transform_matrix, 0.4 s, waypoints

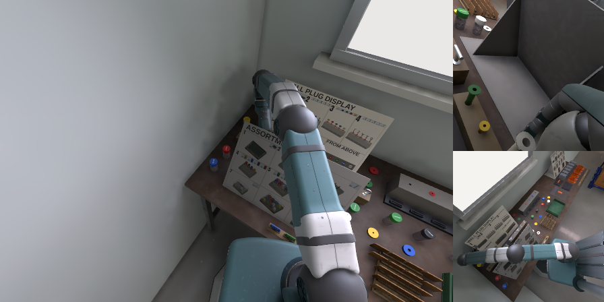R 592 142 107, 2 -13 -99, -99 -13 0, 3, tips 15 32 124, 16 57 126, 6 44 66. Base. Camera 11 189 789, 56 12 -82, 21 -98 0
matrix: 0.129 -0.992 0.017 0.592 -0.983 -0.130 -0.128 0.142 0.129 0.000 -0.992 0.107; gripper: 0.003; thumb: 0.015 0.032 0.124; index: 0.016 0.057 0.126; middle: 0.006 0.044 0.066
base: 0.000 0.000 0.000

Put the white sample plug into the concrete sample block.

matrix: 0.129 -0.991 0.015 0.591 -0.983 -0.130 -0.129 0.141 0.130 0.002 -0.992 0.123; gripper: 0.000; thumb: 0.016 0.039 0.122; index: 0.017 0.050 0.124; middle: 0.006 0.044 0.065
base: 0.000 0.000 0.001
